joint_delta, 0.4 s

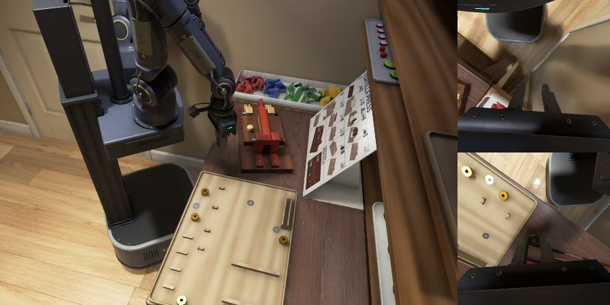R joints 54 -2 13 138 -29 33 -19, 214 -366 894, -1 -1 -100, -2 100 -1, 20. L joints -37 12 -27 130 -21 45 26, 315 178 938, 0 0 -100, 0 100 0, 30. Torso joints 506. Base. Camera -89 -1067 1601, 31 65 -70, 92 -40 3

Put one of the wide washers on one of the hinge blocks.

R319645614412396583862480 L500500500500500500499500 B500500500
